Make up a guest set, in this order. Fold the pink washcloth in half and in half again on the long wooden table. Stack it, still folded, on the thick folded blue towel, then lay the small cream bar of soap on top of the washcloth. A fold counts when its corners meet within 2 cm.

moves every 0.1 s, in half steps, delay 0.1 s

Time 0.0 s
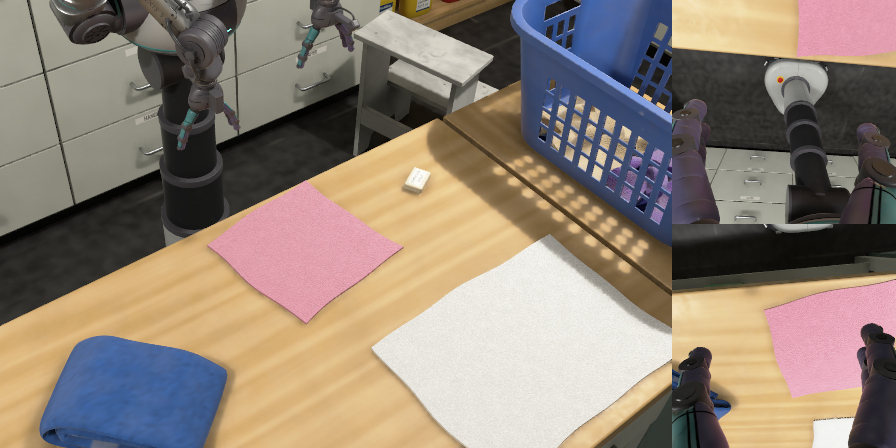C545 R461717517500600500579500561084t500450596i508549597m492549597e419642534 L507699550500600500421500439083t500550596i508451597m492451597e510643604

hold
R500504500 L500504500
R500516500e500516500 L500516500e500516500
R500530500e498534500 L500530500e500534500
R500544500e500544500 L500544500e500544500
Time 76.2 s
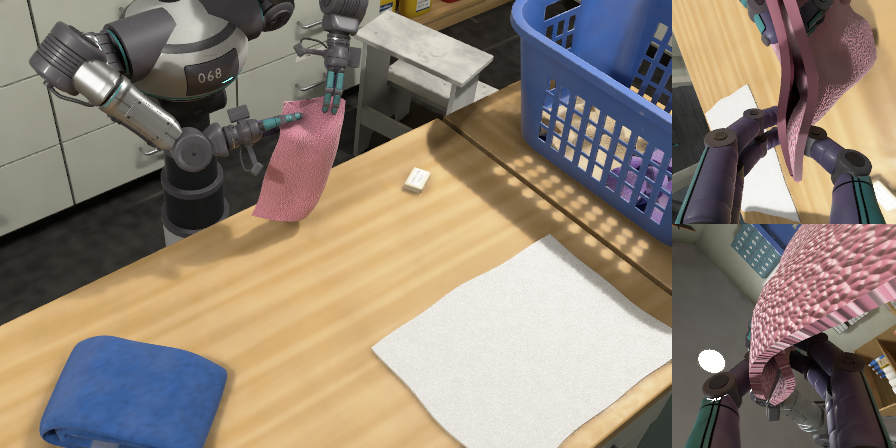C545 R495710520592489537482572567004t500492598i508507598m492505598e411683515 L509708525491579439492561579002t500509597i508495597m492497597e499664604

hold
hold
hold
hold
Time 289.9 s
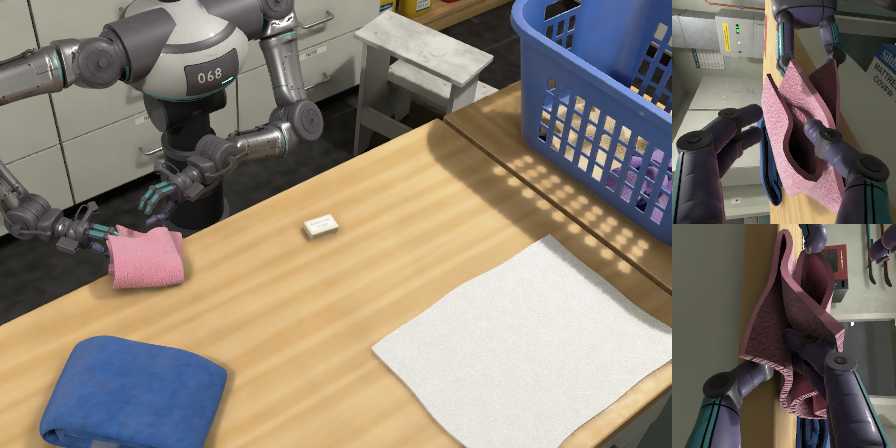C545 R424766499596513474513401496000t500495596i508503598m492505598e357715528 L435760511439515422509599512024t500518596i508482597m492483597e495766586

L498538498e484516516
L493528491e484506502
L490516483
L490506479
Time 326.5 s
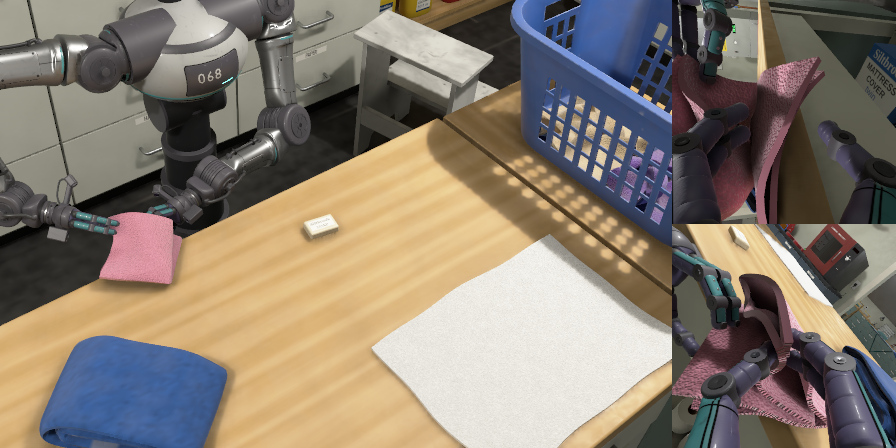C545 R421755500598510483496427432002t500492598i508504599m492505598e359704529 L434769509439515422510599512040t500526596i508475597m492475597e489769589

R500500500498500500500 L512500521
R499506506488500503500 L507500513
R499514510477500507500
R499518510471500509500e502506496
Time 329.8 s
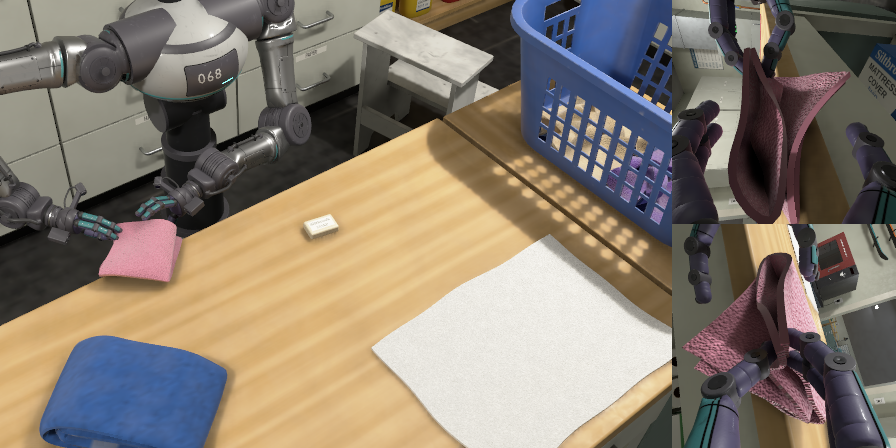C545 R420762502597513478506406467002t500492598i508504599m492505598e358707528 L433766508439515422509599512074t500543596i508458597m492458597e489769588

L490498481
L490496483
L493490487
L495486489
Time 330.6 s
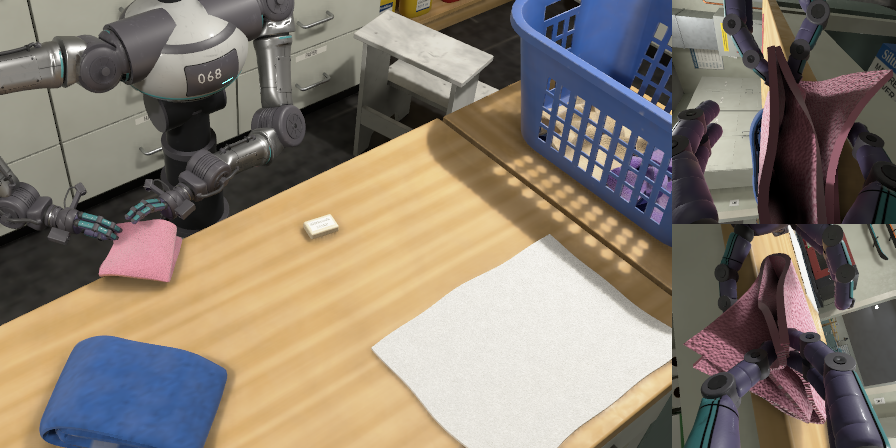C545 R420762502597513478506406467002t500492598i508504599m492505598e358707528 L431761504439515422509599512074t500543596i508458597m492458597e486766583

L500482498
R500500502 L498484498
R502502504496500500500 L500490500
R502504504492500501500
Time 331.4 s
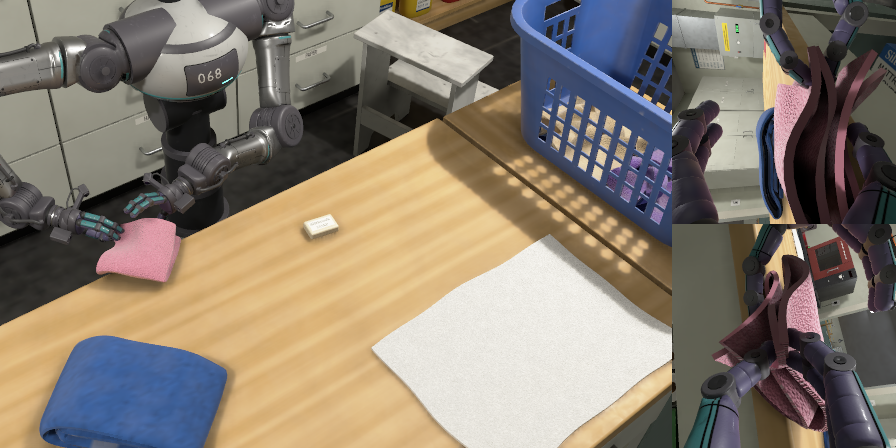C545 R421763503596513477507404473002t500492598i508504599m492505598e358708528 L431758503439515422509599512074t500544596i508458597m492458597e485765583

Lt500499500
hold
R500500500500502500500
R500500500498512502500
R498500502498524504500
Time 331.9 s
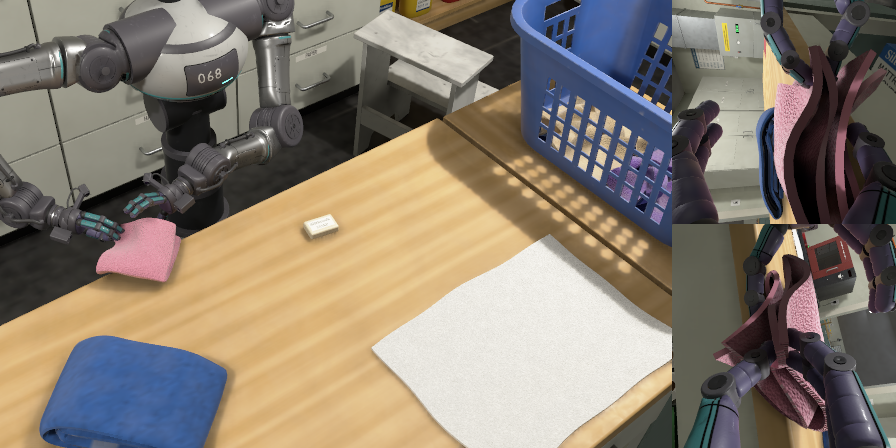C545 R420763503595514471506404473002t500492598i508504599m492505598e358708529 L431758503439515422509599512074t500543596i508458597m492458597e485765583

R498498504498530504500
R496500502498532502500
R496500502496532500500
R496500502496530498500
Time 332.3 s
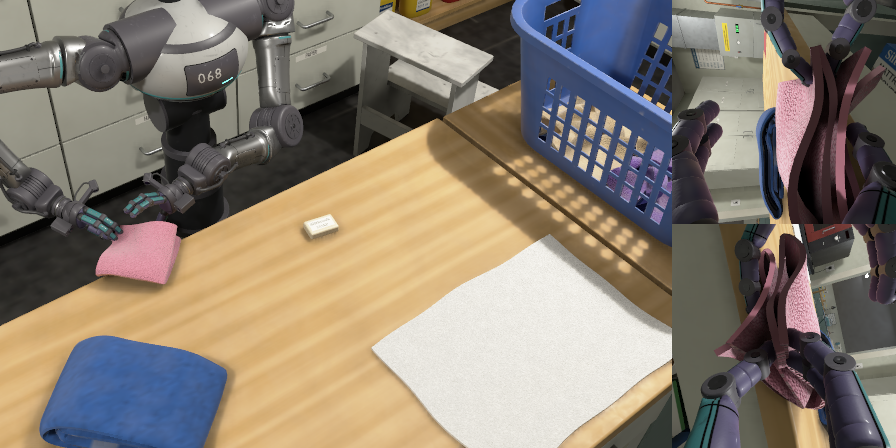C545 R420763503587515453502404474002t500492598i508504599m492505598e357708530 L431758503439515422509599512074t500543596i508458597m492458597e485765583

R498500502498518498500
R500500500498506500500
hold
hold
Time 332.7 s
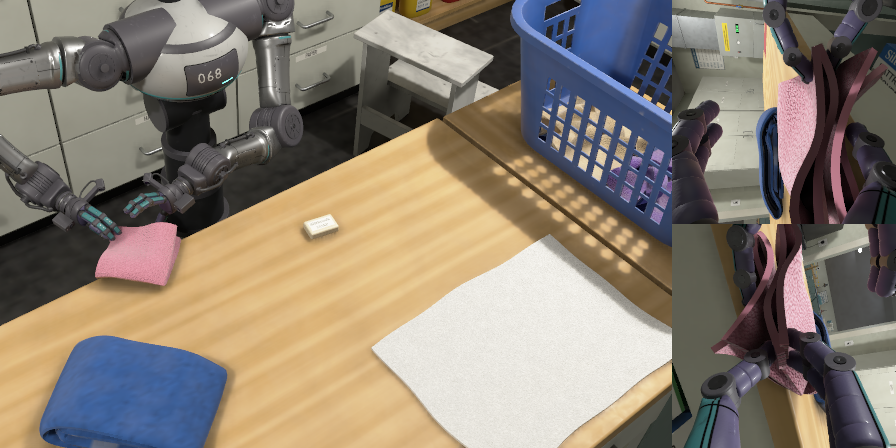C545 R419763503583514445500403475002t500492598i508504599m492505598e357709530 L431758503439515422509599512074t500543596i508458597m492458597e485765583

L500504500t500498500i500501500m500501500
L500510500t500495500i500505500m500504500
L500514500
L502514500t500496500i500505500m500504500
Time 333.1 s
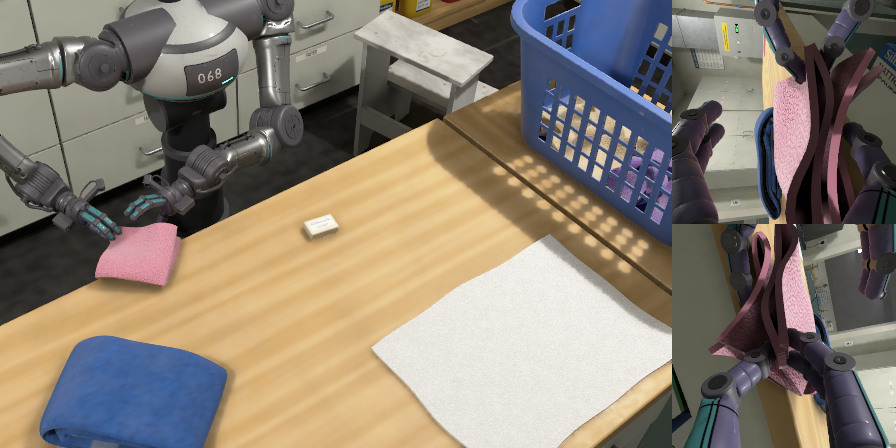C545 R419763503583514446500403475002t500492598i508504599m492505598e357709530 L431760503439515422509599512066t500539596i508462597m492461597e485765583

L502512496i500505500m500504500
L501508492t500498500i500505500m500504500
L499506492t500498500i500505500m500504500
L499504494t500497500i500505500m500504500
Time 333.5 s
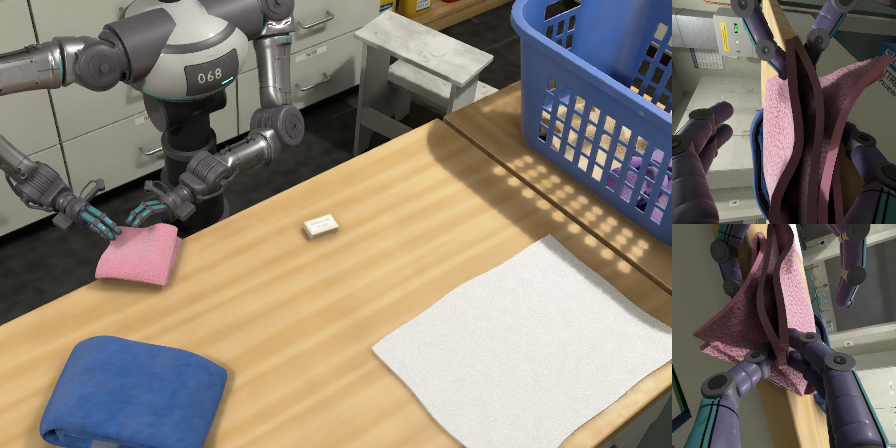C545 R419763503583514446500403475002t500492598i508504599m492505598e357709530 L431762502439515422509599512059t500537596i508467597m492465597e486765582

Lt500497500i500505500m500504500
Lt500497500i500505500m500504500
Lt500496500i500505500m500504500
Lt500496500i500505500m500504500
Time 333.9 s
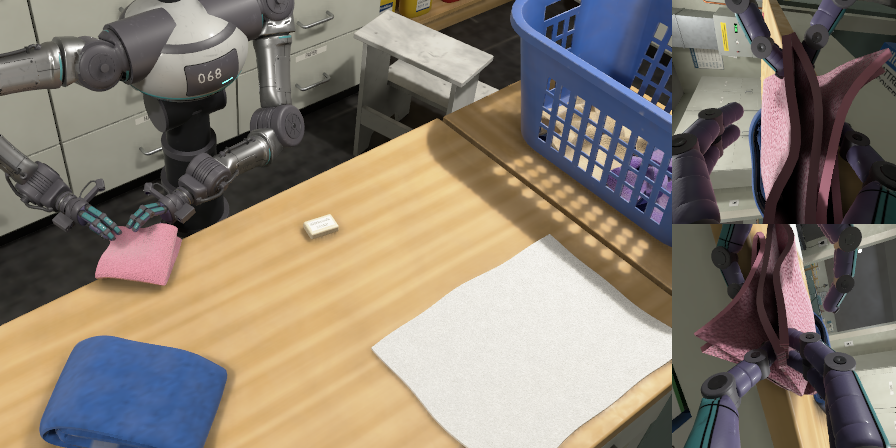C545 R419763503583514446500403475002t500492598i508504599m492505598e357709530 L431762502439515422509599512050t500533596i508473597m492470597e486765582

Lt500496500i500505500m500505500
L500500502t500496500i500505500m500505500
L500502502i500505500m500505500
Lt500496500i500505500m500505500
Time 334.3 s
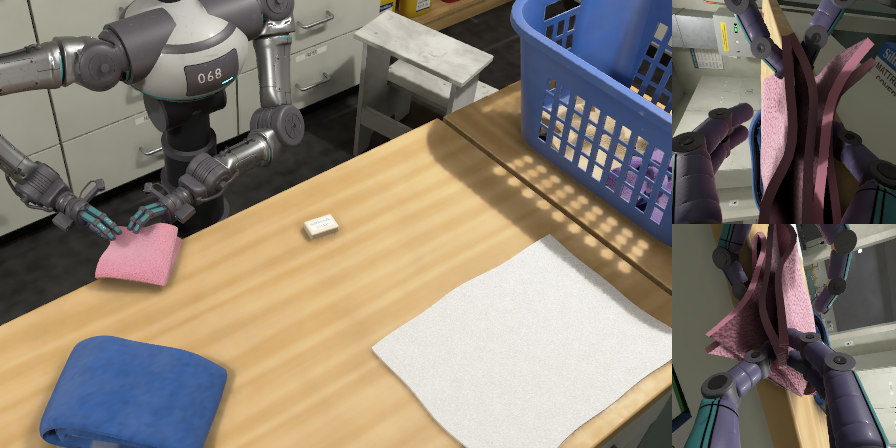C545 R419763503583514446500403475002t500492598i508504599m492505598e357709530 L431763502439515422509599512041t500529596i508478597m492475597e486765582

L502504502t500495500i500505500m500505500
L502504502t500495500i500505500m500505500
L500504500t500495500i500505500m500505500
L500502500t500495500i500505500m500506500
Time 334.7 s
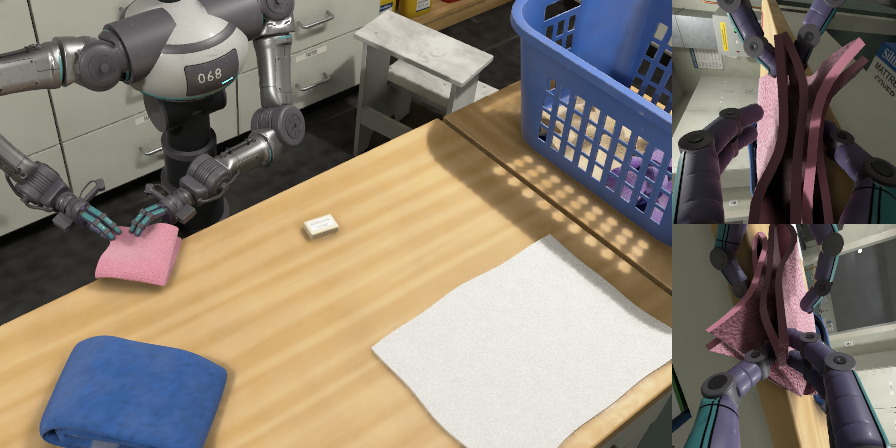C545 R419763503583514446500403475002t500492598i508504599m492505598e357709530 L431764502439515422509599512028t500523596i508485597m492482597e486765582

L500504500t500495500i500505500m500506500
L502506502t500495500i500505500m500506500
L502506502t500495500i500505500m500506500
L500504502t500495500i500506500m500506500
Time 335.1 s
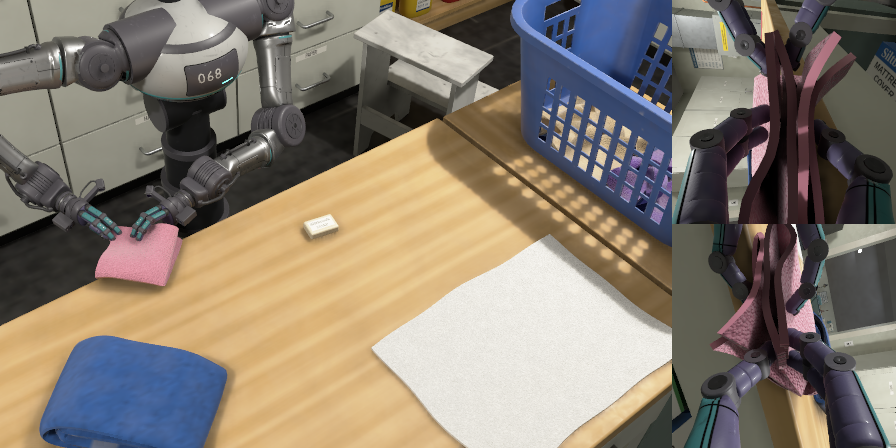C545 R419763503583514446500403475002t500492598i508504599m492505598e357709530 L431765502439515422509599512018t500518596i508490597m492488597e486765582

L500504500t500495500i500506500m500506500
L500504500t500494499i500507499m500507499
Lt500494500i500508499m500508499
Lt500493500i500508499m500508499
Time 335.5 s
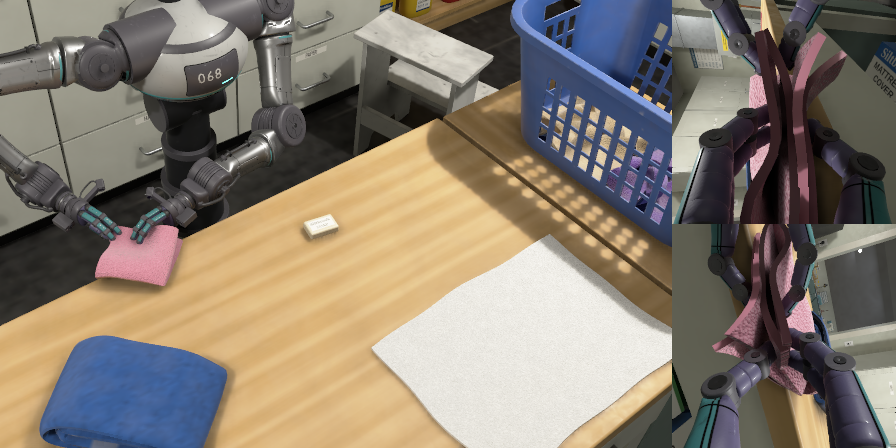C545 R419763503583514446500403475002t500492598i508504599m492505598e357709530 L431765502439515422509599512014t500516597i508491598m492491598e486765583

Lt500498499i500504498m500508498
Lm500510498
Lm500510498
Lt500493498i500506498m500506497
Lt500486496i500511496m500511495
Lt500481492i500515493m500515492
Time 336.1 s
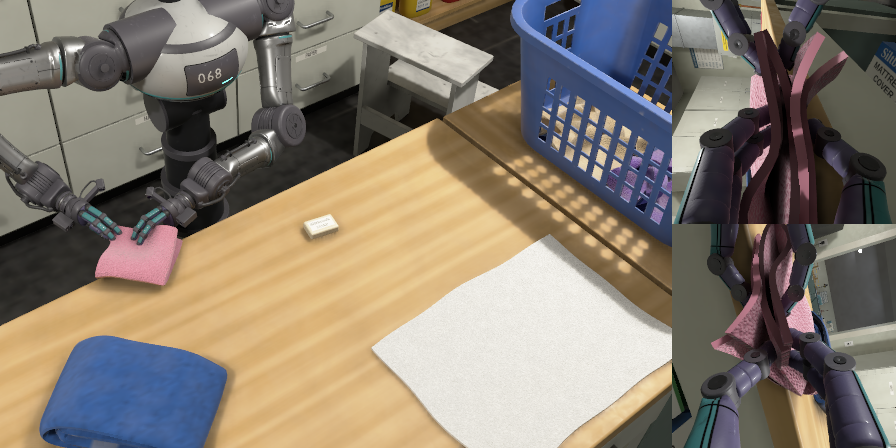C545 R419763503583514446500403475002t500492598i508504599m492505598e357709530 L431765502439515422509599512011t500515597i508492598m492493599e486765583

Lt500480491i500517492m500517491
Rt500521488
Rt500514492i500489493m500490494
Rt500501497i500503497m500502498
Rt500492498i500512498m500510498
Rt500490499i500512498m500511498
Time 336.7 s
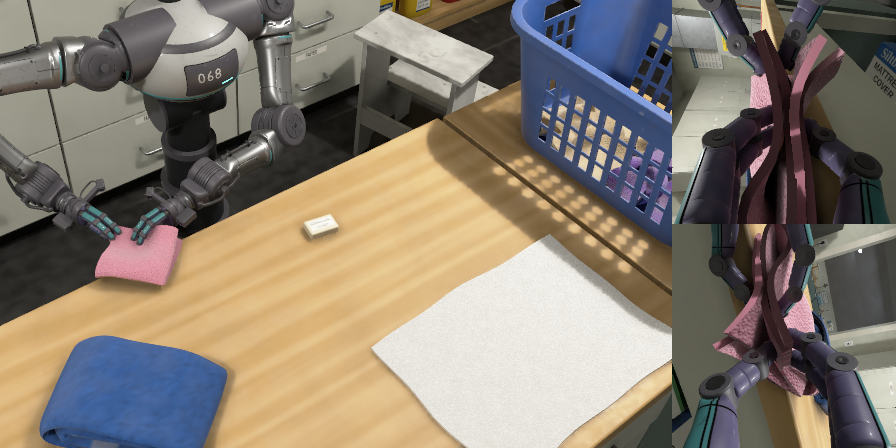C545 R419763503583514446500403475006t500490597i508507598m492508598e357709530 L431765502439515422509599512010t500514596i508493598m492494598e486765582

Rt500490499i500511499m500510499
Rt500494500i500505500m500505500
Rm500501500
hold
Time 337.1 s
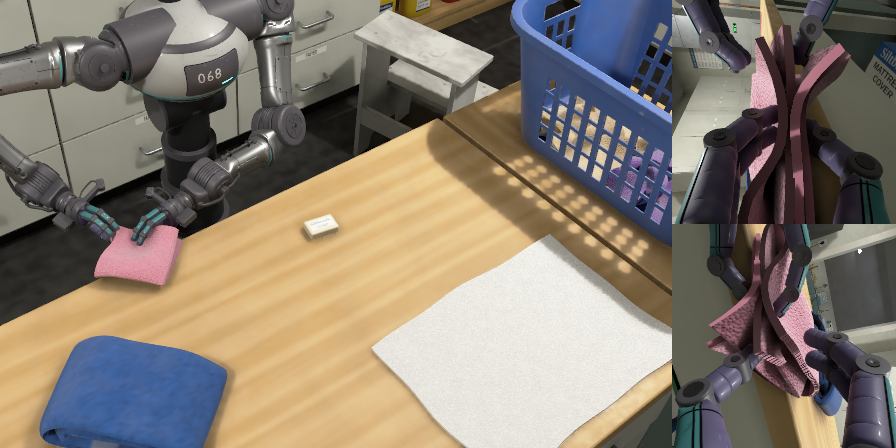C545 R419763503583514446500403475026t500481596i508518597m492518596e357709530 L431765502439515422510599512009t500514596i508494597m492493598e486765583

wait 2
R500498500
R500496500t500499501
hold
R500498502t500500501
R500498502
R500496500
